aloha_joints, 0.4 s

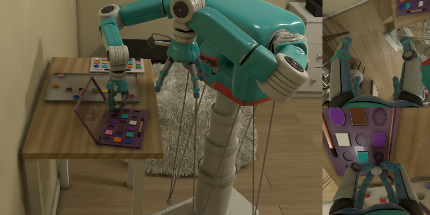R joints 58 48 -68 112 70 -86 156, 394 -189 41, -1 0 -100, 13 -99 0, 22, tips 0 -17 123, 18 0 123, 0 18 123, -18 0 123. L joints 86 59 -46 101 -76 115 -26, 432 242 359, 0 0 -100, 0 -100 0, 126, tips 0 73 123, 73 0 123, 0 -73 123, -73 0 123. Torso joints 455. Base. Camera 1069 1075 911, -49 -70 -52, -84 54 6
[1.498, 1.036, -0.805, 1.756, -1.333, 2.011, -0.454, 1.00, 0.000, 0.073, 0.123, 0.073, 0.000, 0.123, 0.000, -0.073, 0.123, -0.073, 0.000, 0.123, 1.012, 0.846, -1.189, 1.951, 1.223, -1.509, 2.718, 0.18, 0.000, -0.017, 0.123, 0.018, 0.000, 0.123, 0.000, 0.018, 0.123, -0.018, 0.000, 0.123, 0.455, 0.000, 0.000, 0.000]

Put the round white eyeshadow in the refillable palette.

[1.498, 1.036, -0.805, 1.756, -1.332, 2.011, -0.454, 1.00, 0.000, 0.073, 0.123, 0.073, 0.000, 0.123, 0.000, -0.073, 0.123, -0.073, 0.000, 0.123, 1.149, 0.560, -1.203, 1.575, 1.244, -1.519, 2.646, 0.06, 0.000, -0.014, 0.122, 0.013, 0.000, 0.122, 0.000, 0.014, 0.122, -0.014, 0.000, 0.121, 0.455, 0.000, 0.000, -0.001]
